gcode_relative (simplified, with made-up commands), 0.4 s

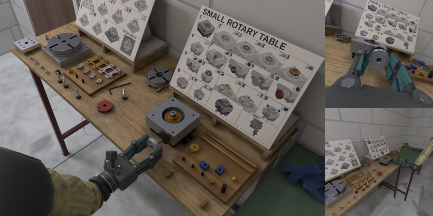R 570 -567 921, 100 -7 -1, -7 -100 0, 48. Base. Camera 181 -946 1650, 53 45 -71, 65 -76 0

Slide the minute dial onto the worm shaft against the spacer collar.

G91 G1 X4.9 Y-0.4 Z-0.1 A0.0 B0.0 C0.0 S39.9
